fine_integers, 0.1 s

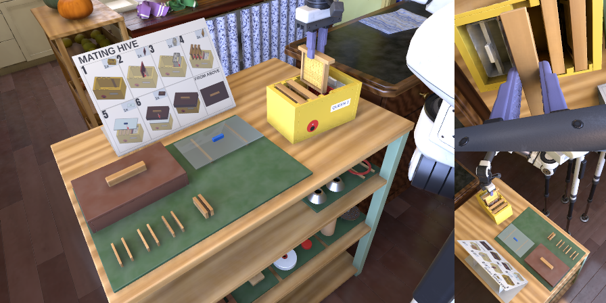R 689 -77 222, -1 -1 -100, 0 100 -1, 21. Base. Camera 39 479 594, 71 -29 -64, -45 -89 -9
68901,-7719,22215,-52,-31360,85,2074,0,0,0

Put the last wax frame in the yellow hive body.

68783,-7768,19960,-50,-31440,24,0,-3,7,1
